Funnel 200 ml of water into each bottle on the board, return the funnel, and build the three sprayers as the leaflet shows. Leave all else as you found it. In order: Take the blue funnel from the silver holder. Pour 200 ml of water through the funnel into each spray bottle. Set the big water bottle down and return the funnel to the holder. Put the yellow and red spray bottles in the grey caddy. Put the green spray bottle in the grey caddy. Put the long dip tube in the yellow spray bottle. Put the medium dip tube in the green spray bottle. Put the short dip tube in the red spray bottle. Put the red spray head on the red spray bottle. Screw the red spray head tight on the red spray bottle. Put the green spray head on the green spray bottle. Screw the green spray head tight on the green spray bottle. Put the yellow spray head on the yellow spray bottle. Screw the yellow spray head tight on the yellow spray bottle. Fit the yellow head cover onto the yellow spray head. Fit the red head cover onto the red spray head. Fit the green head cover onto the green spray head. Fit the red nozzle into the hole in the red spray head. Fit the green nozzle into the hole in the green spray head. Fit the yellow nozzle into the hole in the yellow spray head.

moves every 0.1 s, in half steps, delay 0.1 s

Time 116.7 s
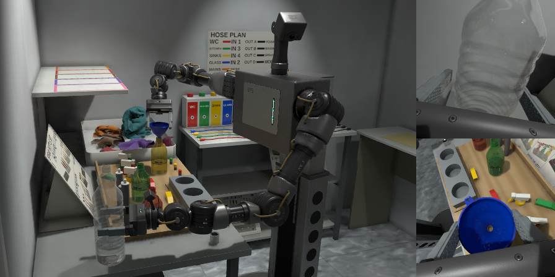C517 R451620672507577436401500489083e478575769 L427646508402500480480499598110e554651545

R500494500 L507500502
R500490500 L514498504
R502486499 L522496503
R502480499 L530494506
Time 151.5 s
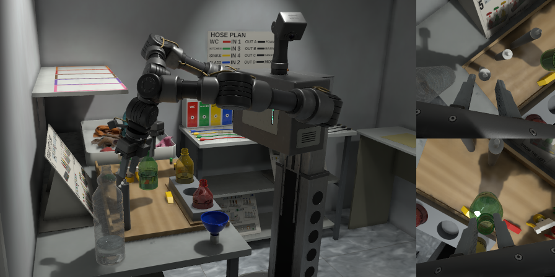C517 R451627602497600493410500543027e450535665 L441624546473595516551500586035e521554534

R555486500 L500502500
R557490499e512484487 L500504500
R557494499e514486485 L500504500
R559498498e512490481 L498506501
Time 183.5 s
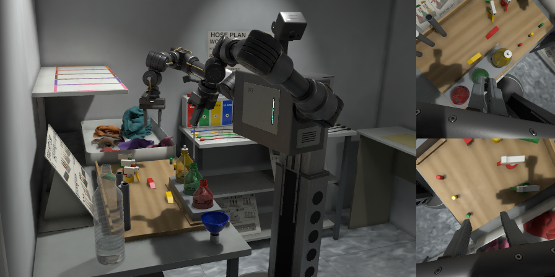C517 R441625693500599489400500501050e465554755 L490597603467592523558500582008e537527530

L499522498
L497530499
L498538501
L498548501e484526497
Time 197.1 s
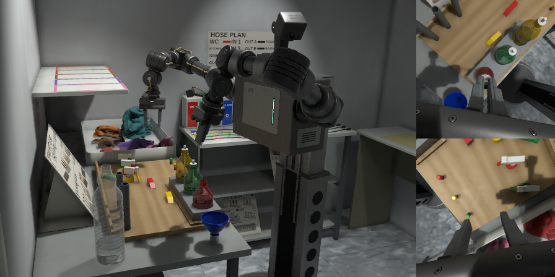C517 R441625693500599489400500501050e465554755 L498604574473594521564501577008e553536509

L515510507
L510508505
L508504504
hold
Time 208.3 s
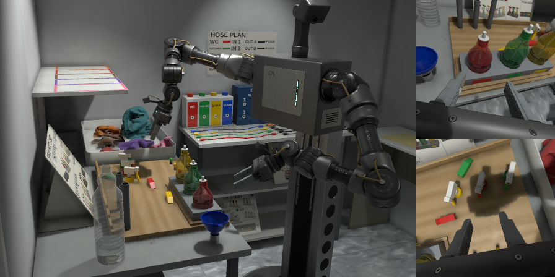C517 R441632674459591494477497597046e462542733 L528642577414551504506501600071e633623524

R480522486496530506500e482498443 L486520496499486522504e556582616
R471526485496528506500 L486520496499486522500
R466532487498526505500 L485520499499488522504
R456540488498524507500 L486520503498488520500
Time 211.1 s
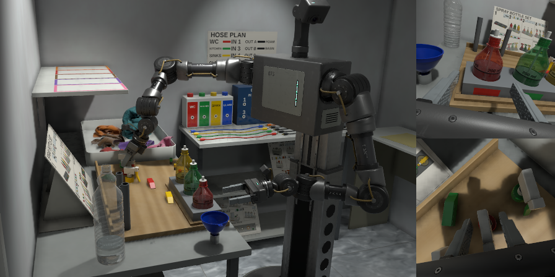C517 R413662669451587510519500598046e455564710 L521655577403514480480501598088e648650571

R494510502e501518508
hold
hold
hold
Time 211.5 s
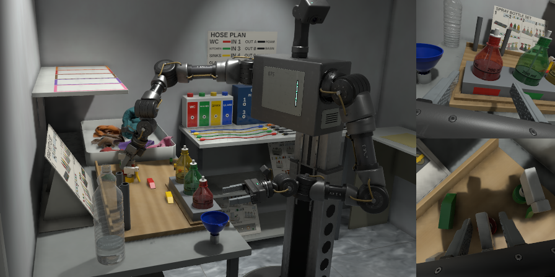C517 R412664669451587510519500598046e455566711 L521655577403514480480501598088e648650571

hold
hold
R500500500500500500460
R500500500500500500460
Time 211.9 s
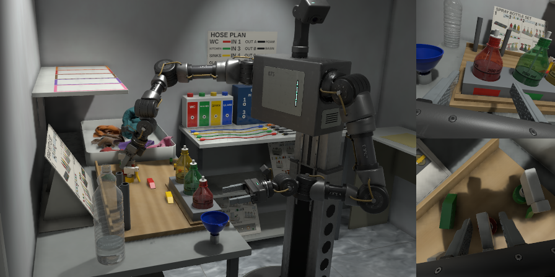C517 R412664669451587510519500598046e455566711 L521655577403514480480501598088e648650571

R500500500500500500460
R500500500500500500460
hold
hold
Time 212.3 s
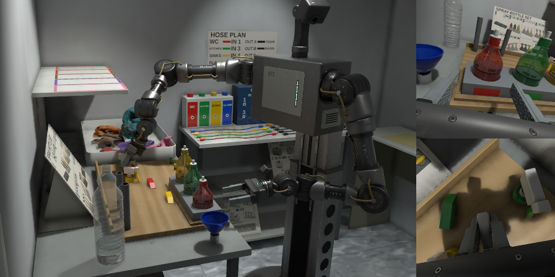C517 R412664669451587510519500598018e455566711 L521655577403514480480501598088e648650571

hold
hold
R500500500500500500514
R500500500500500500510
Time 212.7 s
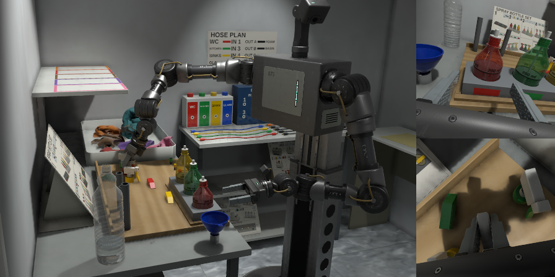C517 R412664669451587510519500598018e455566711 L521655577403514480480501598088e648650571

hold
hold
hold
hold
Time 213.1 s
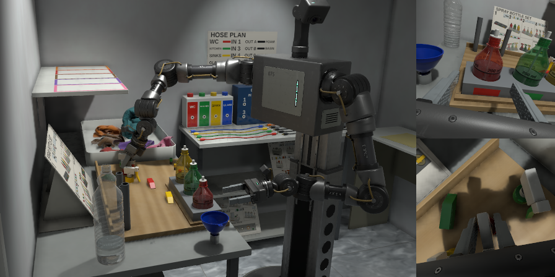C517 R412664669451587510519500598028e455566711 L521655577403514480480501598088e648650571

R504498499
R506494498
R506492498
R504492499
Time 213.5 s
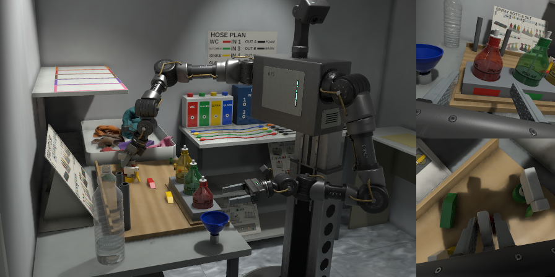C517 R412663669451587510519500598028e455566711 L521655577403514480480501598088e648650571

R504494499
R504494499
hold
hold
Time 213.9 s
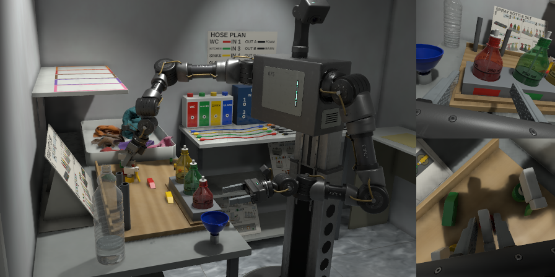C517 R413662668451587509519500598028e455565711 L521655577403514480480501598088e648650571

hold
R500500500500500500472
hold
hold
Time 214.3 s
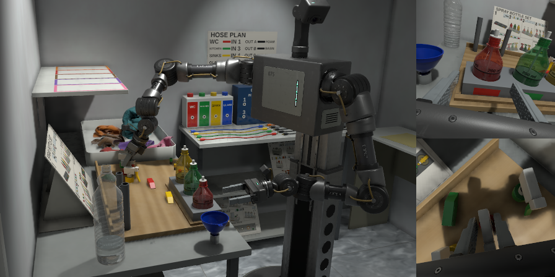C517 R413662668451587510519500598024e455565711 L521655577403514480480501598088e648650571

hold
hold
hold
hold
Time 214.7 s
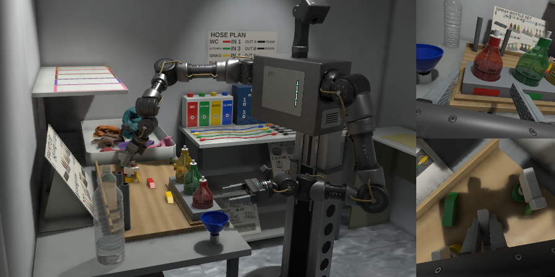C517 R413662668451587510519500598014e455565711 L521655577403514480480501598088e648650571

hold
R500496500
R500494500
R500488500
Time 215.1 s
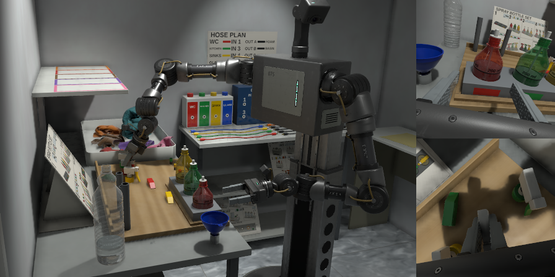C517 R413661668451587510519500598014e455565711 L521655577403514480480501598088e648650571

R502484499
R504478499
R506474500
R514470497500498500500
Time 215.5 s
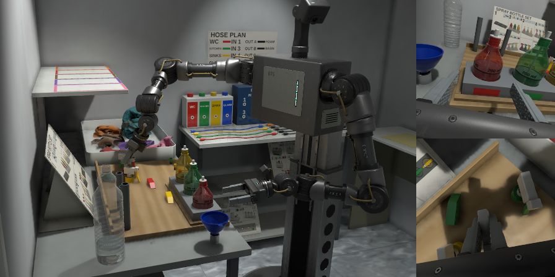C517 R413658668451586509519500598014e455563712 L521655577403514480480501598088e648650571

R523466494
R535460492500496500500
R545458490502496499500
R554454485502494499500
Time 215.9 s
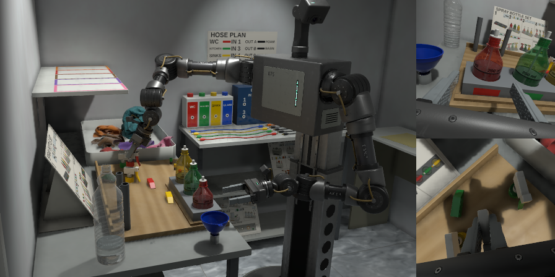C517 R419651667450586508517500599014e455559713 L521655577403514480480501598088e648650571

R557452480502492499500e500466487
R557448476500490500500e501446478 Le501494497
R558446471500488500500e505428466
R555444470502486499500e508426463
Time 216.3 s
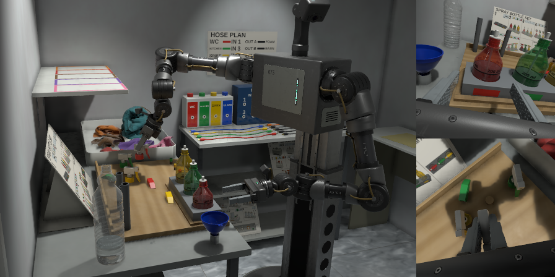C517 R432640663450586504510501600014e455548709 L521655577403514480480501598088e648650571

R548438462502484499500e510432467
R542438458501482497500e513428466
R540442456501480497500e516432467
R538440457500480500500e518438472
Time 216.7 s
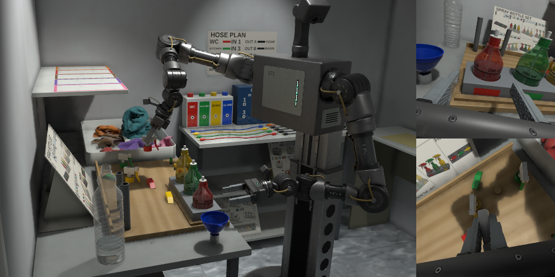C517 R440629656450587500499500600014e457538704 L521655577403514480480501598088e648650571

R539440454500480500500
R540444450500480500500
R540450446500478500500e522450465
R541460441500478500500e525446457
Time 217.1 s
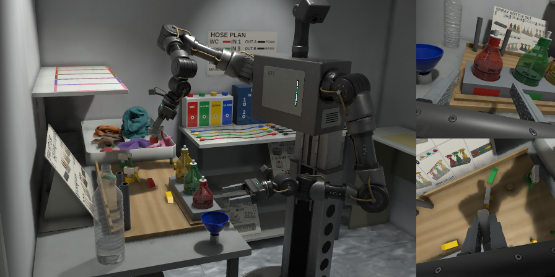C517 R448617646450586492485500599014e461527698 L521655577403514480480501598088e648650571

R539468437500476500500e523456458
R539476429499474498500e518474455
R538482423499472498500
R536486422500472500500
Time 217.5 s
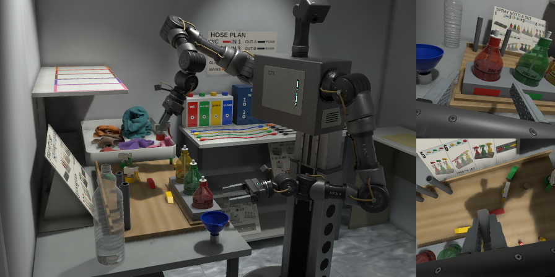C517 R456611633453587484468500595014e465518689 L521655577403513480480501598088e648650571

R538488421500472500500
R540486420500472500500
R542488420500472500500
R542492421497474499500
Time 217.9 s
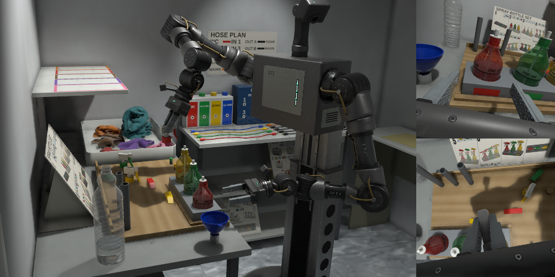C517 R464608617457587475450499586014e468517679 L521655577403514480480501598088e648649571

R544496425497474499500
R543502430500474500500
R546506431500476500500
R551514435500478500500
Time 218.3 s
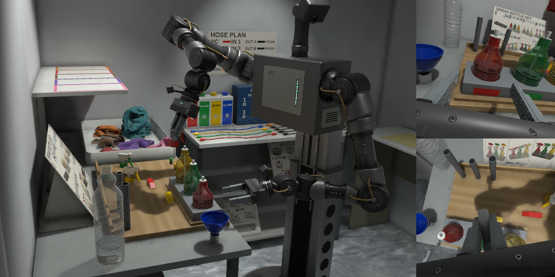C517 R473608602462587468435500576014e471518670 L521655577403514480480501598088e648649571

R556520438498478501500
R558524441498478501500
R558524443500478500500
R559524445500478500500
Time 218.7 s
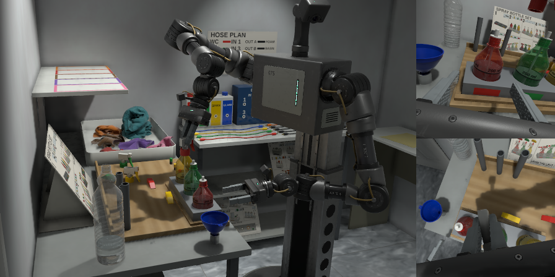C517 R484612589467587462424500565014e474522659 L521655577403514480480501598088e648649571

R559526445499478498500e523520452
R552526450499480498500
R545526459500484500500
R535524466498486501500
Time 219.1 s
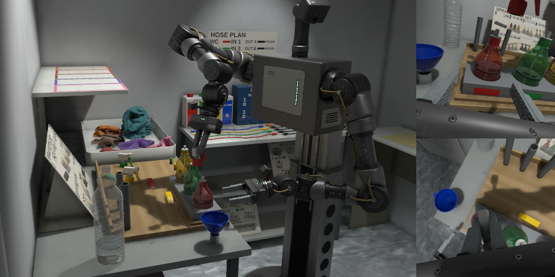C517 R495617578474587458415500553014e479526648 L521655577403514480480501598088e648650571

R523520475498490501500
R514518485
R508514493500498500500
R503510497500498500500
